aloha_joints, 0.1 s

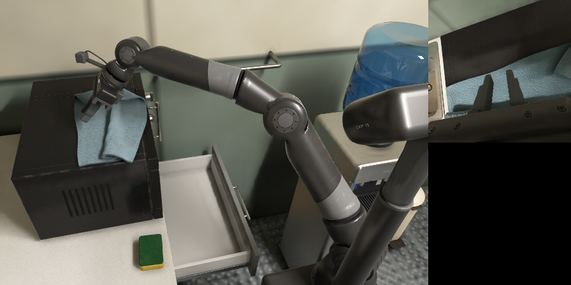R joints -33 38 40 49 -7 63 153, 479 654 1241, 4 64 -77, 100 -5 1, 25. Camera -358 540 1824, 73 -22 -65, -25 -97 4
[-0.571, 0.668, 0.706, 0.849, -0.120, 1.103, 2.662, 0.23]

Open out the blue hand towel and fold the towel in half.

[-0.587, 0.693, 0.694, 0.890, -0.123, 1.039, 2.656, 0.23]
